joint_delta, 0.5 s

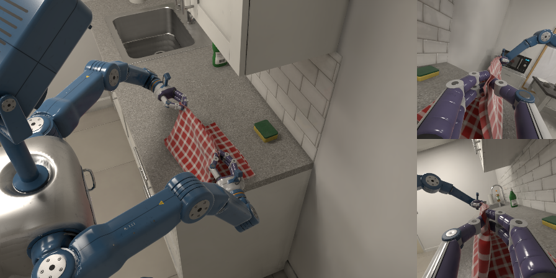R joints 99 -15 67 111 -90 -48, 605 127 1087, 5 99 16, 98 -2 -21, 0, tips 0 -7 146, 12 5 147, -12 6 148. L joints 96 47 46 68 -106 -30, 579 419 1087, 35 -94 -2, -91 -34 26, 0, tips 0 10 145, 12 -2 146, -12 -2 146. Torso joints 836. Camera 253 -686 2095, 25 65 -72, 93 -38 -2

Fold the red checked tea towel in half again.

R476500458537610632500t500518491i500485492m500484492 L467474470548593636501t500486493i500511495m500510495
